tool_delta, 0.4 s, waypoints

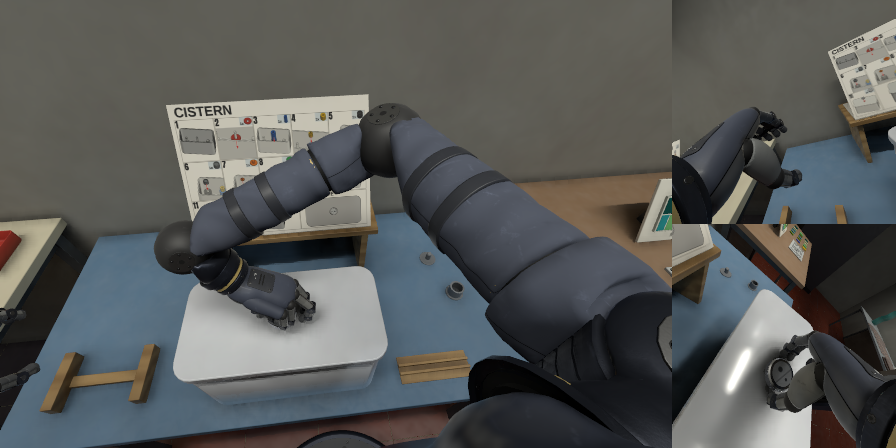R -100 528 239, 0 100 -9, 100 -1 -2, 62, tips 14 8 125, 24 85 125, 7 85 125, -10 40 66, -22 39 60. L -458 445 154, 4 78 63, 36 57 -74, 65, tips 15 -7 124, 21 -86 125, 4 -86 125, -12 -87 122, -28 -90 109. Base. Head -26 49. Camera 777, 0 76 65, 100 0 0

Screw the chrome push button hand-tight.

R500500500501500505470t501509500i500491500m500488500l500500500 L500500500500500500499t500500500i500500500m500500500r500500500l500499500 B500500500 E501500
